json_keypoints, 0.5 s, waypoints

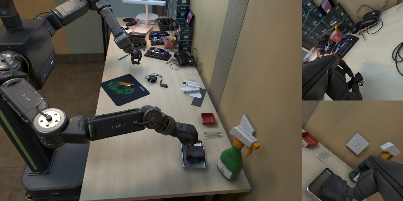R 718 -387 82, 31 -3 -95, 95 -10 31, 14, tips 12 21 105, 13 58 105, 6 37 62, -8 34 55, -18 32 50. L 535 255 55, 0 0 -100, -63 -78 0, 10, tips 14 -23 91, 15 -53 92, 5 -38 53, -8 -35 48, -18 -35 43. Camera 538 -867 696, 6 76 -64, 100 -7 0
{"right": {"points": [680.5, -383.1, 196.1, 701.8, -385.0, 76.8, 733.6, -388.3, 87.3], "thumb": [12.4, 20.9, 104.7], "index": [12.7, 57.6, 105.0], "middle": [5.7, 36.8, 62.0], "ring": [-8.4, 33.7, 55.3], "little": [-17.9, 32.5, 49.8]}, "left": {"points": [535.6, 254.7, 174.6, 525.9, 243.3, 54.6, 544.9, 266.6, 54.6], "thumb": [14.4, -22.7, 90.9], "index": [14.9, -53.2, 91.9], "middle": [5.3, -37.8, 53.0], "ring": [-8.3, -35.1, 47.5], "little": [-18.4, -34.7, 43.1]}}

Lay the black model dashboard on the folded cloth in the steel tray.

{"right": {"points": [680.7, -383.8, 195.7, 701.9, -385.6, 76.4, 733.8, -388.9, 86.9], "thumb": [12.4, 21.1, 104.7], "index": [12.5, 57.3, 105.3], "middle": [5.6, 36.9, 61.7], "ring": [-8.4, 33.8, 55.4], "little": [-17.7, 32.4, 49.7]}, "left": {"points": [567.4, 77.3, 183.8, 557.8, 74.5, 63.8, 577.0, 79.8, 63.8], "thumb": [14.4, -27.1, 88.7], "index": [16.0, -46.0, 88.5], "middle": [5.3, -37.8, 52.9], "ring": [-8.4, -34.4, 48.1], "little": [-18.2, -34.8, 43.2]}}
